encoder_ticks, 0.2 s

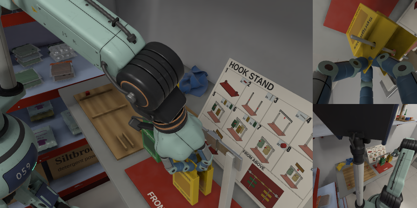R joints 15 30 81 24 55 -73, 594 -75 240, 22 25 -94, 65 68 34, 4, tips 0 -3 143, 10 9 149, -10 9 149. Torso joints 280. Base. Camera 641 -471 672, -23 78 -58, 97 25 -4
2213,2384,2966,2319,2678,1219,4,0,-3,143,10,9,149,-10,9,149,280,0,0,2048

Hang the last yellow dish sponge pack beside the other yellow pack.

2209,2387,2960,2319,2679,1225,0,0,6,138,8,3,147,-8,3,147,280,0,0,2048
